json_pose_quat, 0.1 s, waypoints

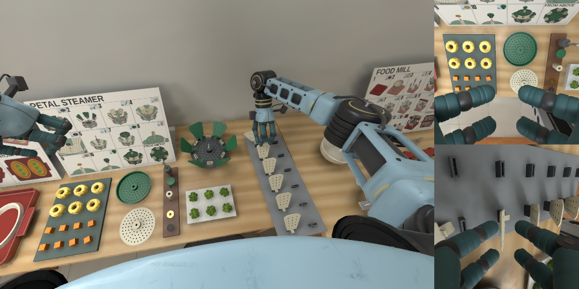R 461 -247 91, -57 -3 -82, -82 -4 57, 17, tips 18 -16 131, 19 17 131, -19 17 131, -19 -17 131. L 368 322 322, 0 0 -100, 0 -100 0, 20, tips 19 18 109, 19 -18 109, -19 -18 109, -19 18 109. Base. Head -9 57. Camera 123 -10 639, 53 -8 -84, -15 -99 0
{"right": {"position": [0.461, -0.247, 0.091], "rotation": [0.215, 0.690, -0.660, -0.206], "gripper": 0.017, "thumb": [0.018, -0.016, 0.131], "index": [0.019, 0.017, 0.131], "middle": [-0.019, 0.017, 0.131], "ring": [-0.019, -0.017, 0.131]}, "left": {"position": [0.368, 0.322, 0.322], "rotation": [0.000, -1.000, 0.000, 0.001], "gripper": 0.020, "thumb": [0.019, 0.018, 0.109], "index": [0.019, -0.018, 0.109], "middle": [-0.019, -0.018, 0.109], "ring": [-0.019, 0.018, 0.109]}, "base": [0.000, 0.000, 0.000], "head": [-0.152, 0.998]}

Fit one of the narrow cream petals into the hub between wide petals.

{"right": {"position": [0.461, -0.248, 0.090], "gripper": 0.016, "index": [0.019, 0.016, 0.132], "middle": [-0.019, 0.016, 0.131], "ring": [-0.019, -0.016, 0.131]}, "left": {"ring": [-0.019, 0.018, 0.110]}, "head": [-0.150, 0.998]}
